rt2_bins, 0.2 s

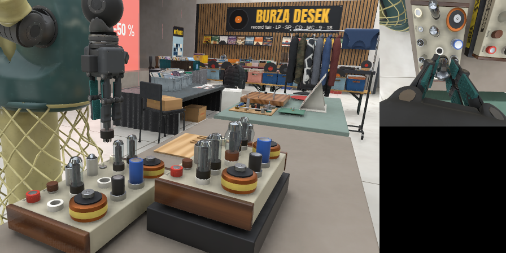R 576 -518 259, 0 1 -100, 91 -41 0, 26. Base. Camera 941 -1129 409, -25 94 -25, 96 27 4

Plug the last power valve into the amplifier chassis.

0 114 94 129 128 127 126 255 128 128 128
